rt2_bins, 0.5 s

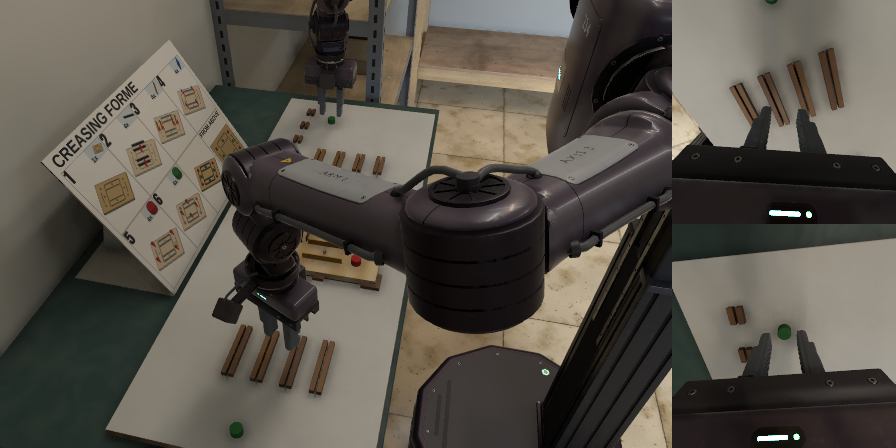R 560 -370 51, 0 0 -100, -100 0 0, 30. L 479 297 84, 0 0 -100, 90 -43 0, 30. Base. Camera 295 738 733, 16 -72 -68, -98 -22 0

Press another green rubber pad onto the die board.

0 128 128 128 128 128 128 186 143 192 126 129 128 197 185 128 128 128
